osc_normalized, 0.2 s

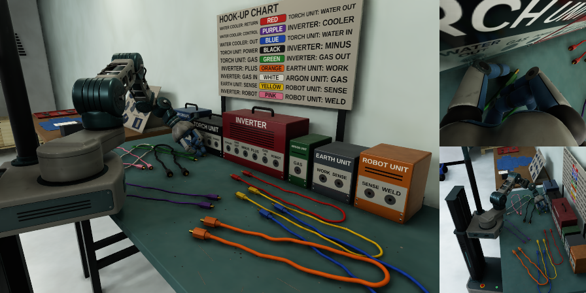R 519 382 22, 50 -48 -72, -70 -71 0, 25, tips 0 -22 158, -16 0 122, 0 22 157, 23 0 94. Base. Camera 138 -742 391, 37 88 -28, 92 -39 -2

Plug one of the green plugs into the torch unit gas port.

[0.000, 0.001, -0.028, 0.000, 0.000, 0.000, 0.69, 0.000, 0.000, 0.000, 0.000, 0.000, 0.000, 0.000, 0.000, 0.000, 0.000, 0.000, 0.000, 0.000, 0.000, 0.000]
